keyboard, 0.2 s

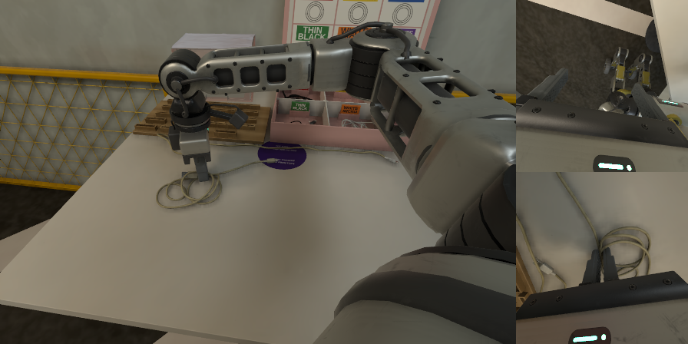R -117 353 388, 0 100 0, 20 0 -98, 7. L -377 -47 -146, 0 100 0, 77 0 64, 110. Base. Head -40 42. Camera 365, 0 67 74, 100 0 0

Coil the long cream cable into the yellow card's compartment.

R> r12 x1
